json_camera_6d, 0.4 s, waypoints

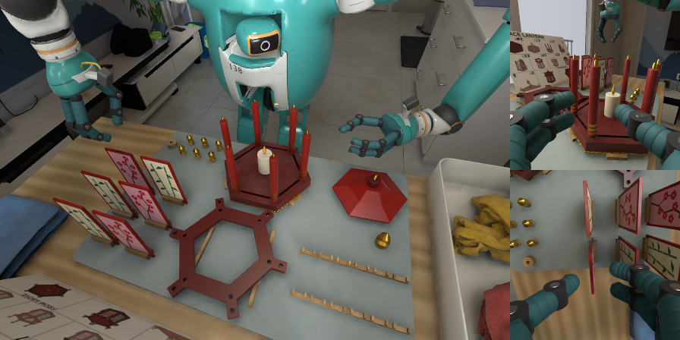R -295 -87 524, 7 67 74, -33 72 -61, 30, tips 0 -24 145, 12 22 147, -12 23 146. L 220 -76 596, -98 18 -8, -19 -72 67, 40, tips 0 29 145, 12 -28 146, -12 -28 146. Base. Camera 1340, -7 -67 -74
{"right": {"position": [-0.295, -0.087, 0.524], "rotation": [0.940, 0.202, -0.276, -0.334, 0.718, -0.611], "gripper": 0.030, "thumb": [0.000, -0.024, 0.145], "index": [0.012, 0.022, 0.147], "middle": [-0.012, 0.023, 0.146]}, "left": {"position": [0.220, -0.076, 0.596], "rotation": [-0.065, -0.667, -0.743, -0.187, -0.723, 0.665], "gripper": 0.040, "thumb": [0.000, 0.029, 0.145], "index": [0.012, -0.028, 0.146], "middle": [-0.012, -0.028, 0.146]}, "base": [0.000, 0.000, 0.000]}

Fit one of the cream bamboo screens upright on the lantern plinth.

{"right": {"position": [-0.287, -0.083, 0.526], "rotation": [0.939, 0.201, -0.277, -0.334, 0.714, -0.615], "gripper": 0.023, "thumb": [0.000, -0.021, 0.145], "index": [0.012, 0.019, 0.146], "middle": [-0.012, 0.020, 0.146]}, "left": {"position": [0.220, -0.077, 0.596], "rotation": [-0.064, -0.668, -0.742, -0.187, -0.722, 0.666], "gripper": 0.053, "thumb": [0.000, 0.038, 0.145], "index": [0.012, -0.037, 0.146], "middle": [-0.012, -0.037, 0.146]}, "base": [0.000, 0.000, 0.000]}
